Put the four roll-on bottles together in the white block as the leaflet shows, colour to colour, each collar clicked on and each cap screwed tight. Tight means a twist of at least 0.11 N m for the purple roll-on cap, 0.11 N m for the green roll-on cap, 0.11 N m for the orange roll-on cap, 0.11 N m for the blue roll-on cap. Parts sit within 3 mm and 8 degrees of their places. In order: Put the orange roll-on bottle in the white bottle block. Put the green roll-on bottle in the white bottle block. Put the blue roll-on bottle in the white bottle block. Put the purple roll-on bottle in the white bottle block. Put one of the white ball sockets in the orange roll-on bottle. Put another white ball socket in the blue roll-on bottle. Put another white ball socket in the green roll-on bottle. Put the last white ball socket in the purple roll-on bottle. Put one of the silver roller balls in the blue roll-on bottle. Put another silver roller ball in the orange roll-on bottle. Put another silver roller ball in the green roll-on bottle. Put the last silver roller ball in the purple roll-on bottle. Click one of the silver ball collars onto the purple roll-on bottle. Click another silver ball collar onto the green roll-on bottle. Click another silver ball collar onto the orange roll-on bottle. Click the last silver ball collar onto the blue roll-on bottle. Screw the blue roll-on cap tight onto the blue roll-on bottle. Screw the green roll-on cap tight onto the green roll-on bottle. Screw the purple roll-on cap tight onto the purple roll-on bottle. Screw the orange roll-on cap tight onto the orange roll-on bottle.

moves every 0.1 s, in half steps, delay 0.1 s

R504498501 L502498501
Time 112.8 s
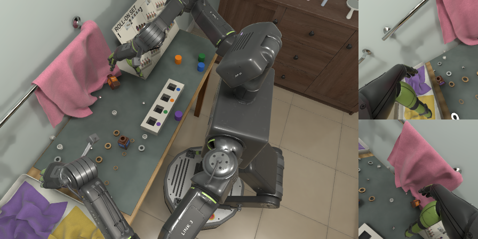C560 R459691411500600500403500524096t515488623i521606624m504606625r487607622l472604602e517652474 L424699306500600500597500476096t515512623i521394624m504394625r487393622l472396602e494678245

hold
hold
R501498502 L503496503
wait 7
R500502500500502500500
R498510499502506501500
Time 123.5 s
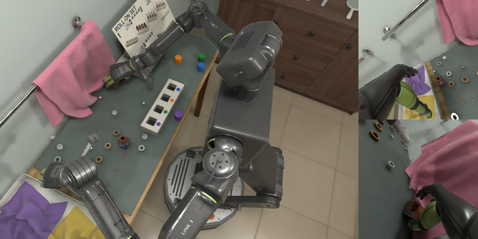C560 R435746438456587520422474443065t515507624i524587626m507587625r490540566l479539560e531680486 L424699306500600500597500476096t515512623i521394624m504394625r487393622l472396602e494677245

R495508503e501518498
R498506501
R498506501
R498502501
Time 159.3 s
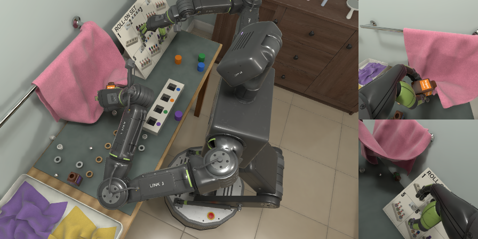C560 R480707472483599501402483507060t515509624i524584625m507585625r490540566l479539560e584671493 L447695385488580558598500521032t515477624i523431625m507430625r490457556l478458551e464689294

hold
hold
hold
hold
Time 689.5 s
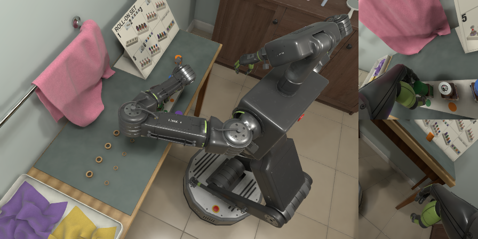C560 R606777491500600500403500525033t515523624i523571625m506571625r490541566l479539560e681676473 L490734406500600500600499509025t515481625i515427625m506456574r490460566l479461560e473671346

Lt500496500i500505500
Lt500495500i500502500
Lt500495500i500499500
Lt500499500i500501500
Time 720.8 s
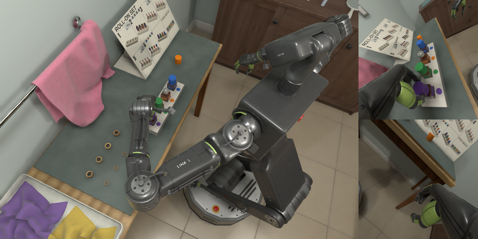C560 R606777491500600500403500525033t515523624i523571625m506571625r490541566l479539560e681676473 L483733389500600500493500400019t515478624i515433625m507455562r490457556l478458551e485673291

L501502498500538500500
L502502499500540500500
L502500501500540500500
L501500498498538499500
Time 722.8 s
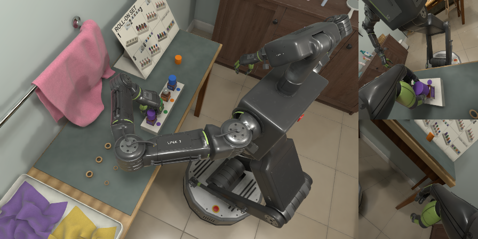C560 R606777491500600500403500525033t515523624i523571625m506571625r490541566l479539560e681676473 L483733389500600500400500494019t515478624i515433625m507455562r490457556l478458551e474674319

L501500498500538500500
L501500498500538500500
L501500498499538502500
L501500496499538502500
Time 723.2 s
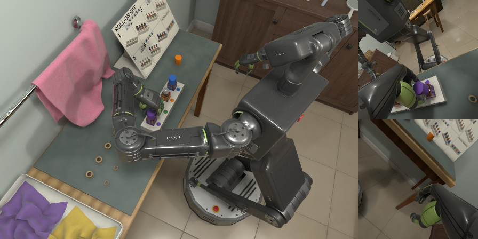C560 R606777491500600500403500525033t515523624i523571625m506571625r490541566l479539560e681676473 L483733389500600500403500522019t515478624i515434625m507455562r490457556l478458551e473675326

L501500496500538500500
L499500498500538500500
L499500498498538499500
L499500498500538500500
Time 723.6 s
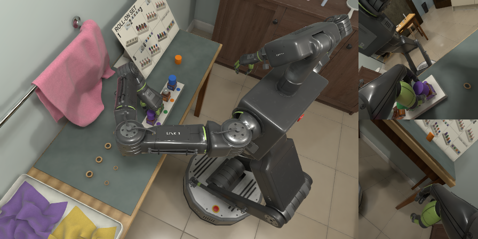C560 R606777491500600500403500525033t515523624i523571625m506571625r490541566l479539560e681676473 L483733389500600500413500549019t515478624i515433625m507455562r490457556l478458551e473675332

L501500498500536500500
L501500496500536500500
L499500496500538500500
L499500498500538500500
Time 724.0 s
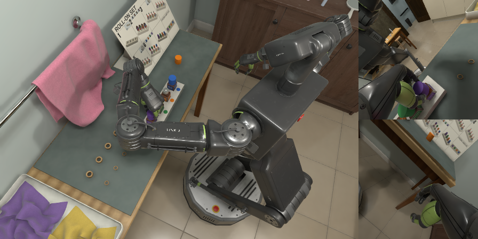C560 R606777491500600500403500525033t515523624i523571625m506571625r490541566l479539560e681676473 L483733388500600500430500571019t515478624i515433625m507455562r490457556l478458551e473675336

L501500498499538502500
L499500498499538502500
L499500498500538500500
L499500498500526500500
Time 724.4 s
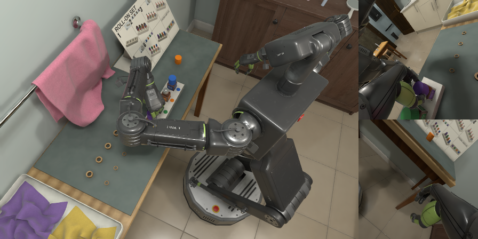C560 R606777491500600500403500525033t515523624i523571625m506571625r490541566l479539560e681676473 L483733388500600500453500588019t515478624i515433625m507455562r490457556l478458551e473675340

L501500498500512500500
hold
hold
L498500499t500490498i501509498e499492502
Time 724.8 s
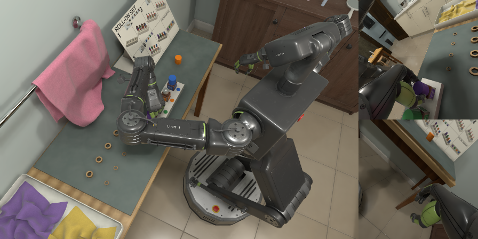C560 R606777491500600500403500525033t515523624i523571625m506571625r490541566l479539560e681676473 L483733388500600500462500592019t515478624i515433625m507455562r490457556l478458551e473675341

L496498501t500498500i500502500
Lt500502500i500499500
L498500499500492500500t500504500i500497500e501492502
L501500498500462500500t500507500i500492500m500500501r500500501l500500501e500474492
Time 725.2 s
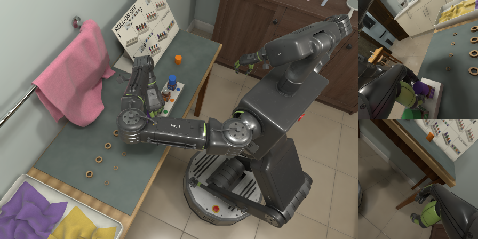C560 R606777491500600500403500525033t515523624i523571625m506571625r490541566l479539560e681676473 L482733389500600500461500592021t515479624i514431626m507455562r490457556l478458551e473674341

L501498498502430501500t500511500i500486500m500501505r500500503l501502503e500476477
L499498498502414501500t500507500i501487499m500502507r500501503l501503504
L501500496500412500500i500494500m500502508r500502507l500501504e499506450
L501496498500412500500m499500506r500501504l500501502
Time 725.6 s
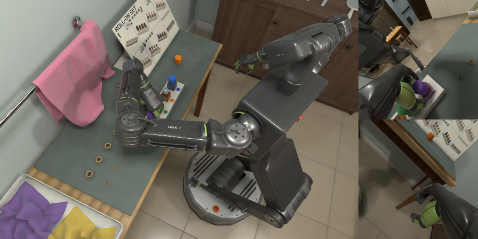C560 R606777491500600500403500524033t515523624i523571625m506571625r490541566l479539560e682677472 L482734389499600500420500560036t515488624i515417625m507457568r490458559l479460554e473671337

L501498498502412499500i500502500m499500505r500500504l500500502
L501500496502410499500r500500502l500500502
L501498496502412501500r500500502l500500502
L501498496502412501500r500500502
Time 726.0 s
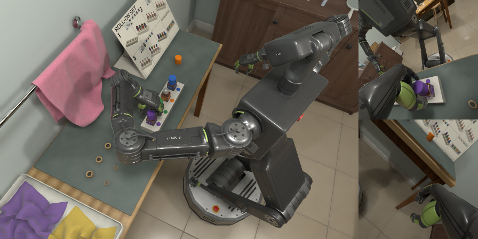C560 R606777491500600500403500525033t515523624i523571625m506571625r490541566l479539560e681676473 L482734389500600500400500497036t515488624i515419625m506457574r490459564l478460557e473673324

L501498496502412501500r500500502l500500502e523498419
L499498496500412500500r500501501
L501498496500410500500l501500501
L501498498502412501500
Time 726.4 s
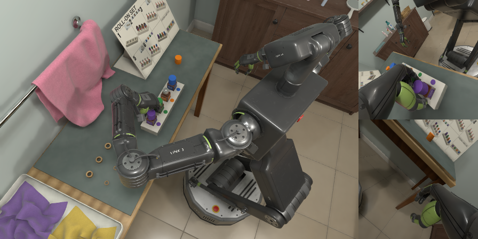C560 R606777491500600500403500525033t515523624i523571625m506571625r490541566l479539560e682676472 L482733389499600499423499436035t515488624i515419625m506457574r490460566l478460559e478673307

L501498498502412501500
L502498499502416501500
L502498499502420501500e523496460
L502500501501424498500
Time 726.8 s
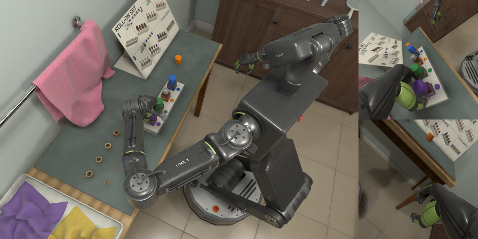C560 R606777491500600500403500525033t515523624i523571625m506571625r490541566l479539560e682676472 L482733388499600500477499403035t515488624i515419625m506457574r490460566l479461559e484674293

L500500500501426498500
L500502500500424500500
L500498500500422500500
L500498500500422500500
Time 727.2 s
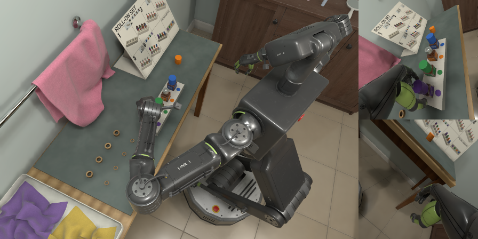C560 R606777491500600500403500525033t515523624i523571625m506571625r490541566l479539560e681676473 L483734388500600499532499405035t515488624i515419625m506457574r490460566l479461559e487674290

L498498501501418502500
Re500502500 L498496501501412502500e463492569
L498498501500410500500
L498500499500410500500e461484603
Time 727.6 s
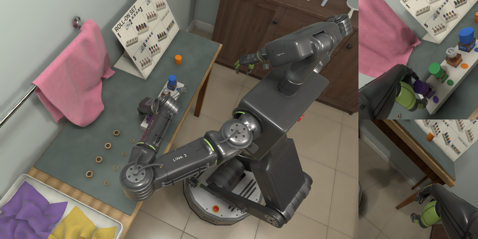C560 R606777491500600500403500525033t515523624i523571625m506571625r490541566l479539560e681676473 L483733388500600501581500442035t515488624i515419625m506457574r490460566l479461559e481673299

L498502499498410499500
L496498499498416501500
L501498498498446501500
hold
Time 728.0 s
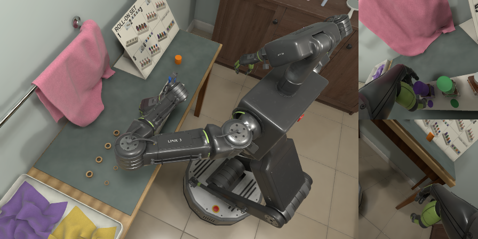C560 R606777491500600500403500525033t515523624i523571625m506571625r490541566l479539560e681676472 L482733389499600501600501500035t515488624i515419625m506457574r490460566l479461559e474672319

hold
hold
hold
hold
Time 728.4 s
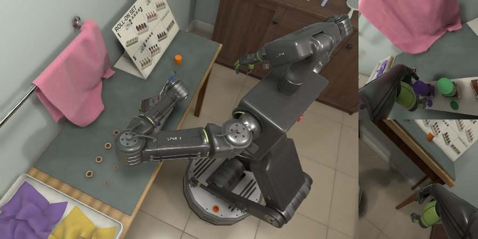C560 R606777491500600500403500525033t515523624i523571625m506571625r490541566l479539560e681676472 L483733388499600500600501504035t515488624i515419625m506457574r490460566l479461559e474672322

L498500499501500498500t500495500i500505500
hold
Lt500495500i500505500
Lt500496500i500504500
Lt500496500i500504500
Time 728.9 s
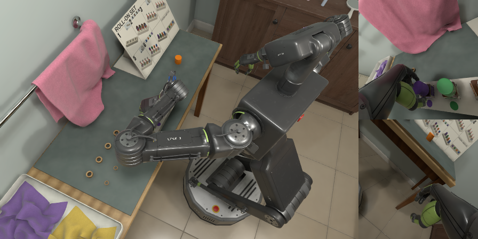C560 R606777491500600500403500525033t515523624i523571625m506571625r490541566l479539560e681676472 L482734389500600500600500504029t515484624i515423625m506457574r490460566l479461559e474672322

Li500504500
Lt500496500i500504500
Lt500496500i500504500
Lt500496500i500504500
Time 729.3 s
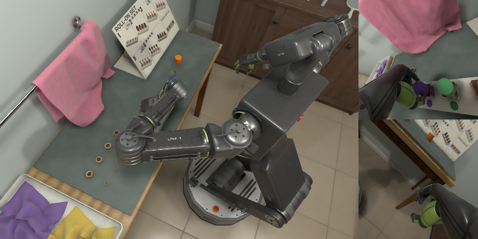C560 R606777491500600500403500525033t515523624i523571625m506571625r490541566l479539560e681676473 L482734389500600500600500504023t515480624i515427625m506457574r490460566l479461559e474672322

Lt500496500i500504500
Lt500501500i500502500
Lt500496499i500504499
Lt501491498i501509498m500500497r500500497l500500498
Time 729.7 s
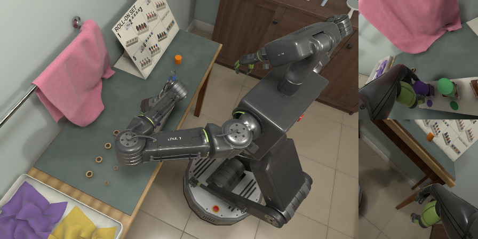C560 R606777491500600500403500525033t515523624i523571625m506571625r490541566l479539560e681676473 L482734389500600500600500504020t515478625i515430626m506457574r490460566l479461559e474672322

Lt501486497i501512497
Lm500500497r500500497l500500497
Lt501487497i501512497m500500497r500500497
Li502513497m500500497r500500497l501499498
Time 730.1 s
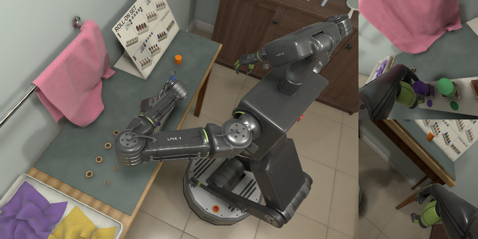C560 R606777491500600500403500525033t515523624i523571625m506571625r490541566l479539560e681676473 L482734389500600500600500504018t515476624i515431625m506457571r490460563l479460557e474672322

Lt501487497m500500497r500500497l501499498
L500498500500502500500m500500497r500500497l500499498
L500498500500516500500m500500497l500500498
L501500498500530500500t501487497m501500497r500499497l500500498
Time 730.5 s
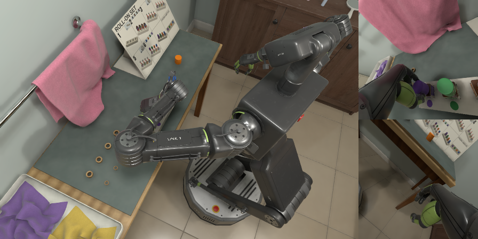C560 R606777491500600500403500525033t515523624i523571625m506571625r490541566l479539560e681676473 L482734389500600500600500503017t515476624i515431625m506457567r490460560l479460554e474672322

L499500498500538500500m501500497l500499498
L499500498500538500500
L501502498500538500500m500499499r499499499l500499499
L500500500501538498500
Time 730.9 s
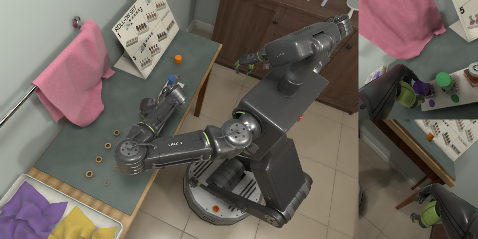C560 R606777491500600500403500525033t515523624i523571625m506571625r490541566l479539560e681676472 L482734389500600500598500478017t515476624i515431625m507457564r490459557l479459552e475672314

L500500500501538498500
L501502498500540500500m500499499r500498499l500500499
L501502498500540500500
L501500498501538498500
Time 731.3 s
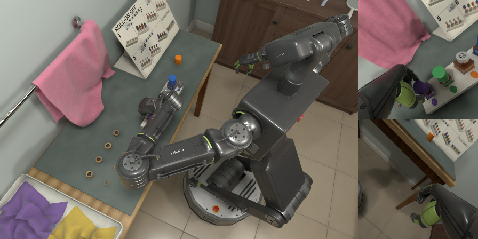C560 R606777491500600500403500525033t515523624i523571625m506571625r490541566l479539560e681676472 L482734389500600499587500451018t515476624i515431625m507456563r490458556l478458551e479673305

L501500498501538498500
L500500500502538501500
L500500500500538500500
L501502498500538500500
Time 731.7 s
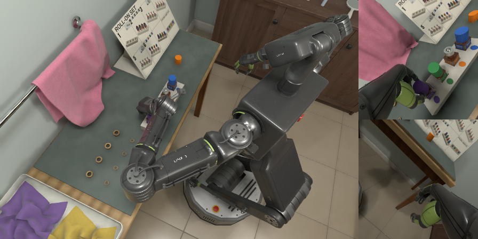C560 R606777491500600500403500525033t515523624i523571625m506571625r490541566l479539560e681676472 L482734389500600500569500428018t515476624i515431625m507455563r490457556l478458551e482674297

L501500498501538498500
L501500498501538498500
L501502498500538500500
L501500498500538500500
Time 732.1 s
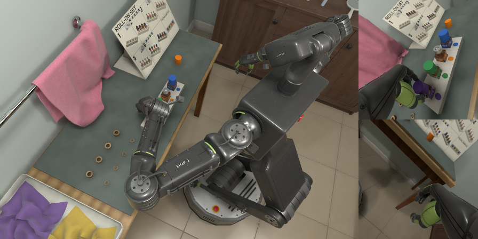C560 R606777491500600500403500525033t515523624i523571625m506571625r490541566l479539560e681676473 L482734389500600500546499411018t515476624i515431625m507455563r490457556l478458551e485674292

L501500498500538500500
L500500500500538500500
L500500500500540500500
L500502500500540500500
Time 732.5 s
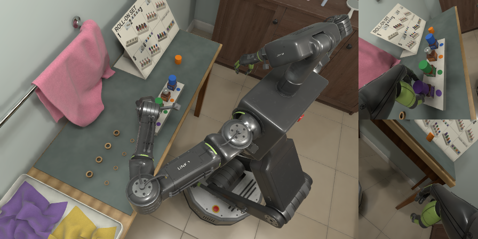C560 R606777491500600500403500525033t515523624i523571625m506571625r490541566l479539560e681676473 L482734389500600500519500402018t515476624i515431625m507455563r490457556l478458551e486674290

L501500498500538500500
L501500498500538500500
L501502498500540500500
L500500500500540500500
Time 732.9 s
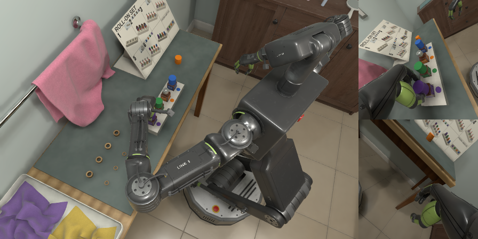C560 R606777491500600500403500525033t515523624i523571625m506571625r490541566l479539560e681676473 L482734389500600500490500400018t515476624i515431625m507455563r490457556l478458551e486674291

L501500498498538499500
L501502498500538500500
L499500498500538500500
L499500498500538500500
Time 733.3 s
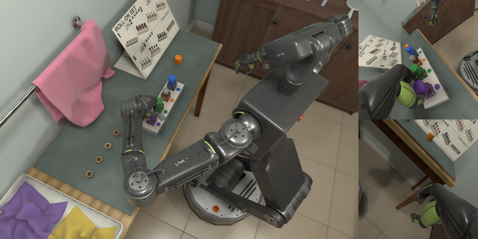C560 R606777491500600500403500525033t515523624i523571625m506571625r490541566l479539560e681676472 L482734389500600500462500408018t515476624i515431625m507455563r490457556l478458551e483674295

L500502500500540500500
L500502500499540502500
L499500498498538501500
L499500498498538499500
